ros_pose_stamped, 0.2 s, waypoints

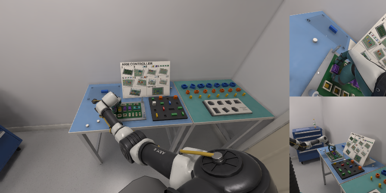R 668 -218 38, -1 -1 -100, 88 -48 0, 36, tips 15 21 124, 24 72 125, 7 72 125, -10 40 65, -22 39 59. Base. Head -36 40. Camera 88 -52 687, 58 -45 -68, -59 -81 3
pose: {position: {x: 0.6681, y: -0.2177, z: 0.0378}, orientation: {x: 0.861, y: 0.508, z: -0.004, w: 0.002}}
gripper: {position: 0.0355}
thumb: {thumb_x: 0.0152, thumb_y: 0.0214, thumb_z: 0.1241}
index: {index_x: 0.0236, index_y: 0.0720, index_z: 0.1254}
middle: {middle_x: 0.0066, middle_y: 0.0719, middle_z: 0.1254}
ring: {ring_x: -0.0100, ring_y: 0.0398, ring_z: 0.0651}
little: {little_x: -0.0216, little_y: 0.0390, little_z: 0.0593}
base: {forward: 0.0000, left: 0.0000, turn_left: 0.000}
head: {pan: -0.627, tilt: 0.697}

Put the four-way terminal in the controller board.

pose: {position: {x: 0.6683, y: -0.2179, z: 0.0408}, orientation: {x: 0.861, y: 0.508, z: -0.004, w: 0.002}}
gripper: {position: 0.0283}
thumb: {thumb_x: 0.0152, thumb_y: 0.0248, thumb_z: 0.1242}
index: {index_x: 0.0236, index_y: 0.0679, index_z: 0.1254}
middle: {middle_x: 0.0066, middle_y: 0.0679, middle_z: 0.1254}
ring: {ring_x: -0.0101, ring_y: 0.0398, ring_z: 0.0659}
little: {little_x: -0.0213, little_y: 0.0392, little_z: 0.0594}
